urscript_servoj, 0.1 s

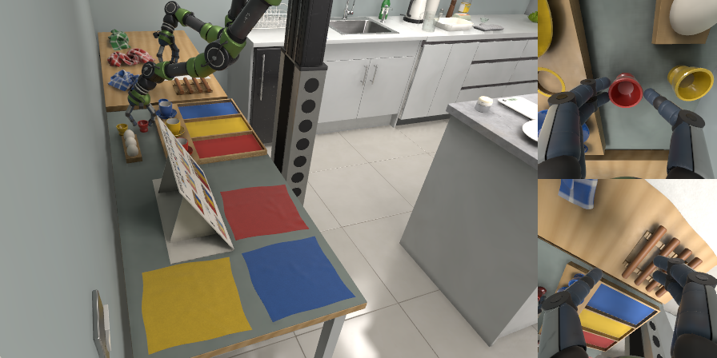R joints 48 4 100 41 -103 97, 402 -475 978, -1 0 -100, -71 -70 0, 70, tips 0 -44 146, 12 43 147, -12 43 147. L joints -40 27 45 -35 -45 -121, 553 -112 844, 0 0 -100, 100 0 0, 46, tips 0 32 145, 12 -31 147, -12 -31 147. Torso joints 784. Base. Camera 504 1455 1685, -27 -76 -60, -96 28 8
servoj([0.8418, 0.0750, 1.7436, 0.7174, -1.7966, 1.6959]) # right
rq_move(113) # right
set_thumb([0.000, -0.044, 0.146]) # right
set_index([0.012, 0.043, 0.147]) # right
set_middle([-0.012, 0.043, 0.147]) # right
servoj([-0.6901, 0.4722, 0.7845, -0.6189, -0.7770, -2.1091]) # left
rq_move(162) # left
set_thumb([0.000, 0.032, 0.145]) # left
set_index([0.012, -0.031, 0.147]) # left
set_middle([-0.012, -0.031, 0.147]) # left
set_torso([0.784])
set_base([0.000, 0.000, 0.0000])

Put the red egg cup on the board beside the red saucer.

rq_move(114) # right
rq_move(171) # left
set_thumb([0.000, 0.029, 0.145]) # left
set_index([0.012, -0.029, 0.146]) # left
set_middle([-0.012, -0.029, 0.146]) # left
set_base([0.000, 0.000, -0.0001])
